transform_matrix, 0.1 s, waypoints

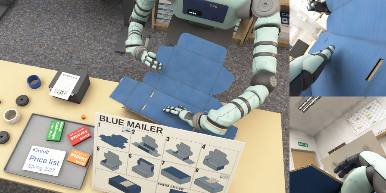R 432 -91 867, 15 99 0, 84 -12 53, 47, tips 11 9 105, 18 68 105, 4 69 105. L 610 55 760, 2 -13 -99, 32 94 -12, 25, tips 47 -88 62, 22 -120 81, 4 -129 85. Base. Camera 1126 69 1717, -52 -17 -84, -34 94 2
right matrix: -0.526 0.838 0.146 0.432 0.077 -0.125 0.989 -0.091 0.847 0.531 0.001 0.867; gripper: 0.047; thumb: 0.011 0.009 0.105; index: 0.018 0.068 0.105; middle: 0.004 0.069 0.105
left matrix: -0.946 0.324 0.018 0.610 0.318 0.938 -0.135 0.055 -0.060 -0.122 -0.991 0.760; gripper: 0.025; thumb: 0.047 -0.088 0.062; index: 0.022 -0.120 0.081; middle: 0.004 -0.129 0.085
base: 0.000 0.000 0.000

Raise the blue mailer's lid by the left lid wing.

right matrix: -0.453 0.878 0.156 0.448 0.070 -0.139 0.988 -0.093 0.889 0.459 0.002 0.881; gripper: 0.031; thumb: 0.015 0.014 0.105
left matrix: -0.944 0.328 0.027 0.611 0.325 0.942 -0.080 0.057 -0.051 -0.066 -0.996 0.750; gripper: 0.009; index: 0.022 -0.119 0.083; middle: 0.006 -0.108 0.102
base: 0.001 0.000 0.000
